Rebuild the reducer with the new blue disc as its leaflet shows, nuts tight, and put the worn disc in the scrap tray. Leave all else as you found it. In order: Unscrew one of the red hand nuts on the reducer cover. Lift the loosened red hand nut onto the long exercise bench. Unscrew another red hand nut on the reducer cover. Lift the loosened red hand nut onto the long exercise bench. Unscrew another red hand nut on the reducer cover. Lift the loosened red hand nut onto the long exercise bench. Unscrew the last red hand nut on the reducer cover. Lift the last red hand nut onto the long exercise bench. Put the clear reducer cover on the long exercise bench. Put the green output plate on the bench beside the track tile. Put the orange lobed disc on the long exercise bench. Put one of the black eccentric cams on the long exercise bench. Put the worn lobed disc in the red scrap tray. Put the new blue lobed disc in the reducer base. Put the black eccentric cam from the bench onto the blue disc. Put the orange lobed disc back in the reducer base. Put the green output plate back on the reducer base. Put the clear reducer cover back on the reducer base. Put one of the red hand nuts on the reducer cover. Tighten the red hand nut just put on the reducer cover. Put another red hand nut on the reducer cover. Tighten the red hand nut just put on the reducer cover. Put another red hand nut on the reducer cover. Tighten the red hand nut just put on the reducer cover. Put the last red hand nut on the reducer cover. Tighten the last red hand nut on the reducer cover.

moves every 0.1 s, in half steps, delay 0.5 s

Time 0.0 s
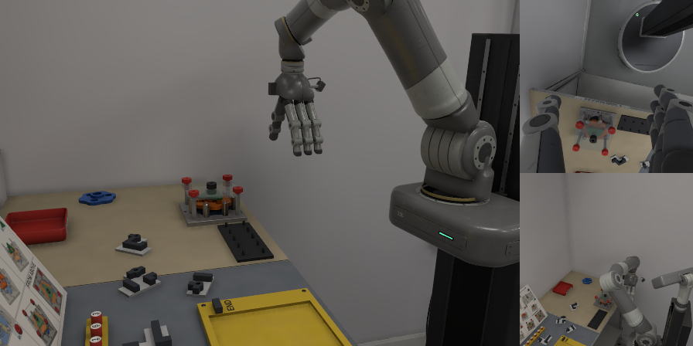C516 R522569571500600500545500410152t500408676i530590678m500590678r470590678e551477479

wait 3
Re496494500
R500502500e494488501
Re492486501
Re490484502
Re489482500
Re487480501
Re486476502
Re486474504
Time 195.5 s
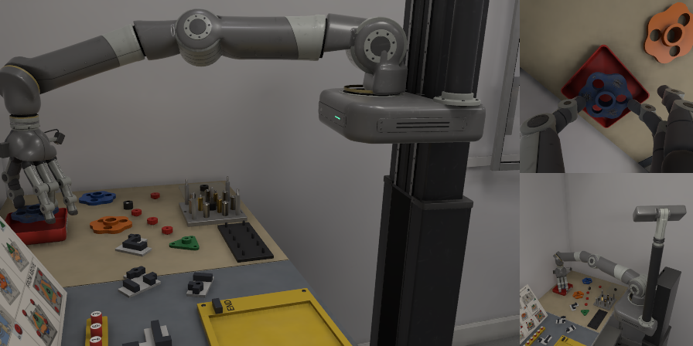C516 R372598519498600500588502452073t500452676i530594676m500548678r470594676e468504533

hold
hold
Rt500510498i500501500m500486498r500501500
Rt500504499i500509496m500493499r500509496
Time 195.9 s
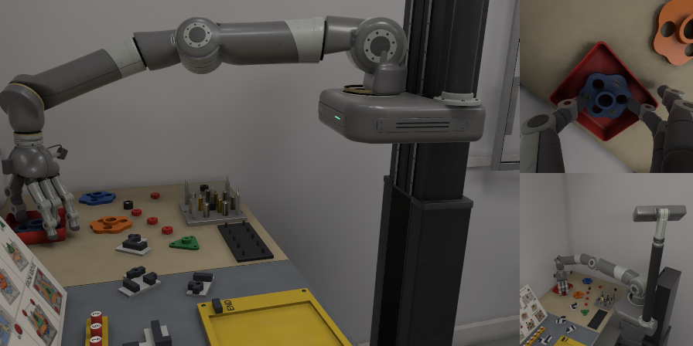C516 R373607518497600500588503452073t500452676i530594676m500548678r470594676e468508534

R498498501t500493500i500520489m500504500r500517491
Rt500487500i500523486m500512500r500526483
R500496500t500485499i500519487m500514500r500521485
R500494500t500490499i500513490m500510500r500514489
R500486500m500503500
R501476502500500497500t500499500
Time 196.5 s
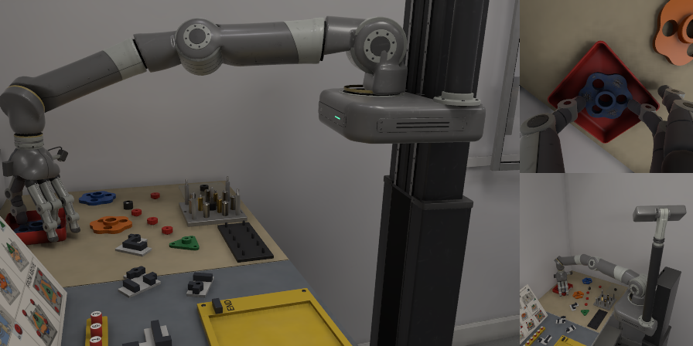C516 R373607518497600499588503452074t500451676i530597675m500548678r470597675e468509534

R502458509502504496500
R504448520500510494500
R508446540499520496500
R515458561500528497500
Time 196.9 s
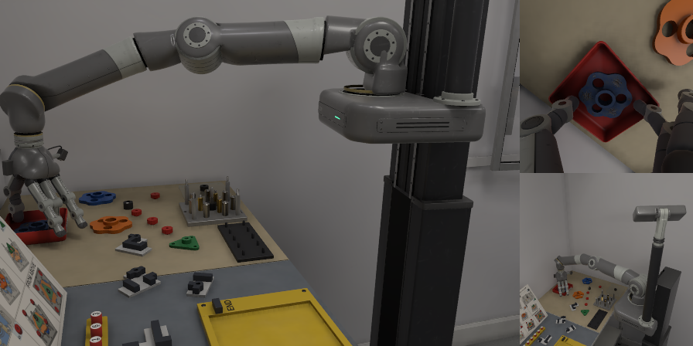C516 R372607518496600500588503452099t500438676i530621660m500560678r470622659e468508534

R520474578500536497500
R522490589499542498500e512460566
R523498594500544500500e516464571
R524498595500546500500e516468561
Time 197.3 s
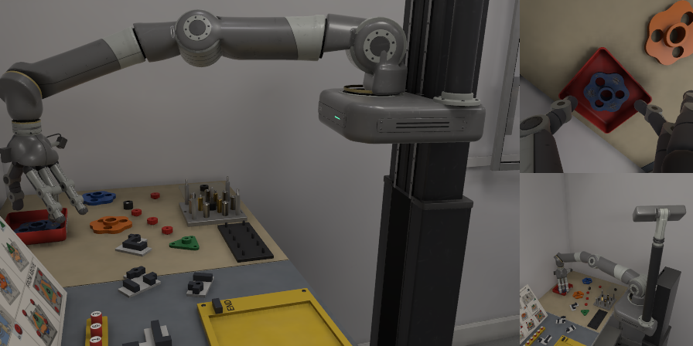C516 R373597522499600500585501447100t500437676i530624657m500560678r470624657e468501537

R525498593499546498500e517476554
R523500594499544498500
R522500595500544500500
R523504594502544499500
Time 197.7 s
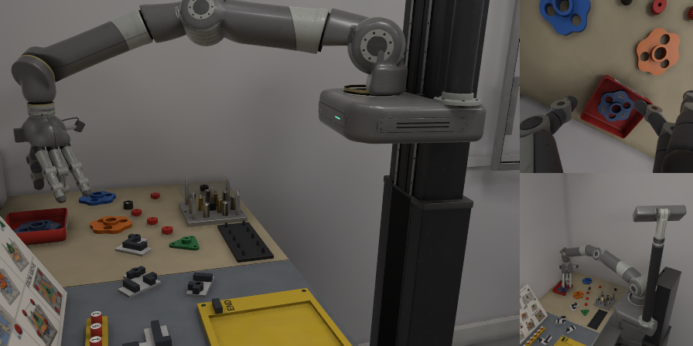C516 R377592537500600500569500428100t500437676i530624657m500560678r470624657e470492547

R522512584502540499500
R519522574500536500500
R512534550500524500500
R507538526500510500500
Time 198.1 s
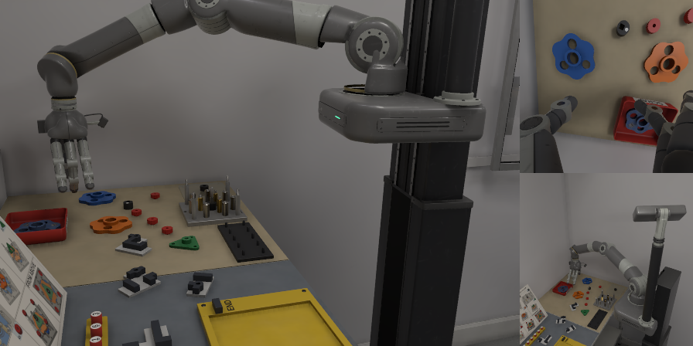C516 R382592560500600500536500407100t500437676i530624657m500560678r470624657e475486562

R502526506500504500500
hold
hold
R500502500t500505500m500496500
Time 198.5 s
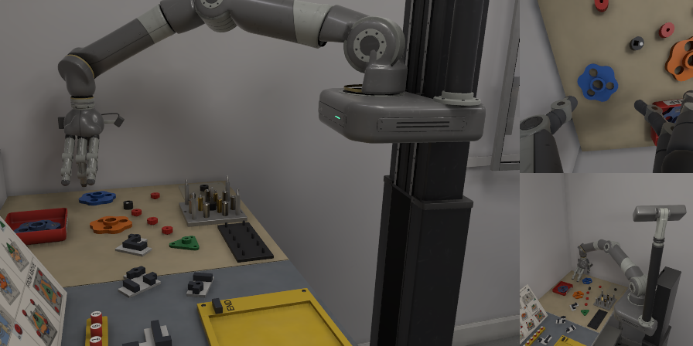C516 R387596578500600500507500400100t500437676i530624657m500560678r470624657e477488569

R500506500t500506500m500495500
R502510499t500505500m500495500
R502510499m500495500
R499510498m500496500
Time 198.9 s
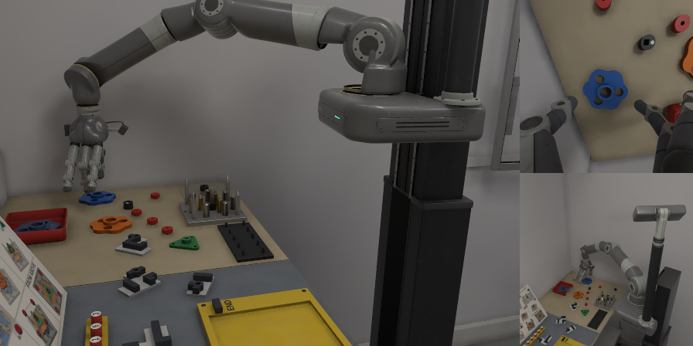C516 R387600580500600500504500400100t500437676i530624657m500560678r470624657e476490569

R499508498t500502500
R502508499t500503500
R502508499t500503500
R500508500500502500500i500499500m500494500
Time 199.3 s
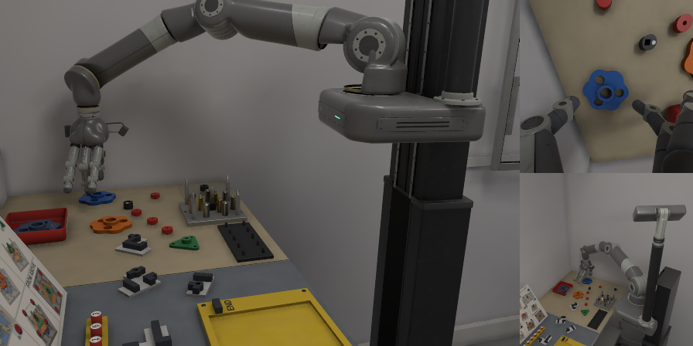C516 R387602580500600500504500400091t500442676i530624657m500556678r470624657e476491569

R500508500t500507500i500496503m500486499r500495504
R500514500t500503500i500500499m500496500r500500501
R500522500t500501500i500502498m500505500r500501499
R500520500t500498500i500503498
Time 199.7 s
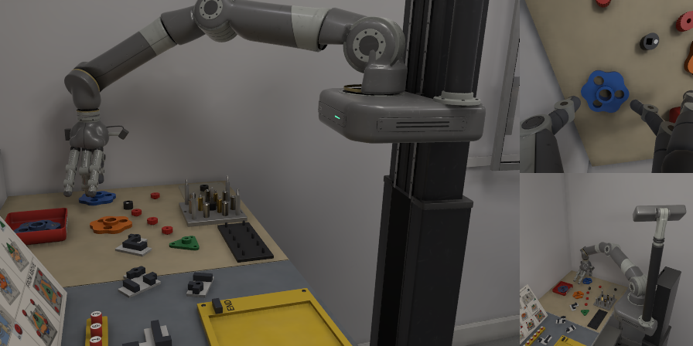C516 R387604580500600500504500400086t500443676i530624657m500553678r470624657e476492569

R499512498
R500506500m500502500
hold
hold
